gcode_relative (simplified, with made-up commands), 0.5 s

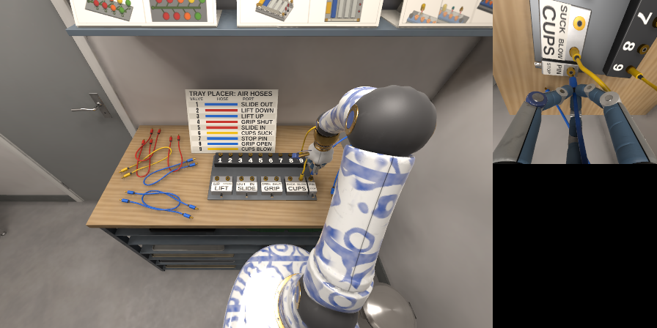R 512 -124 120, 14 -13 -98, 92 -34 18, 5, tips 0 -12 148, 10 4 148, -7 6 147. Base. Head 0 50. Camera 17 151 733, 64 0 -77, 0 -100 0

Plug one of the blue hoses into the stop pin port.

G91 G1 X-1.0 Y-1.4 Z-5.0 A0.0 B0.0 C0.0 S0.0
M100 (thumb) 0.0 4.6 -3.3
M100 (index) -5.4 -3.0 -3.4
M100 (middle) 3.8 -3.0 -2.6
